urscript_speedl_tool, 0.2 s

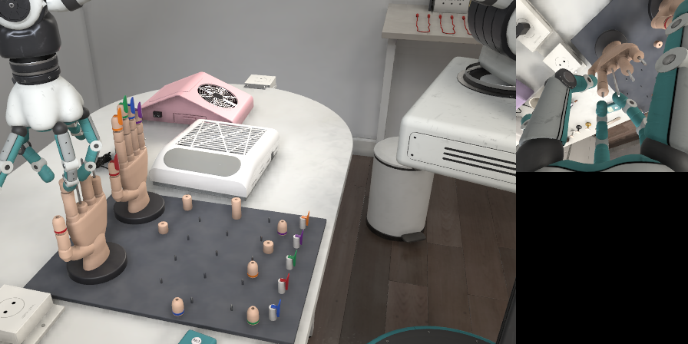R -291 390 675, 3 100 -2, 96 -4 -27, 33, tips 0 -25 146, 111 -36 131, 15 20 147, -15 20 147, -113 -37 129. Camera 598, 0 50 87, 100 1 0

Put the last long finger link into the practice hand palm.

speedl(in_tool([0.029, 0.030, -0.129, -0.01, 0.00, 0.09]), a=5)
rq_move(201)
set_thumb([0.000, 0.000, 0.000])
set_index([0.000, 0.000, 0.000])
set_middle([0.000, 0.000, 0.000])
set_ring([0.000, 0.000, 0.000])
set_little([0.000, 0.000, 0.000])
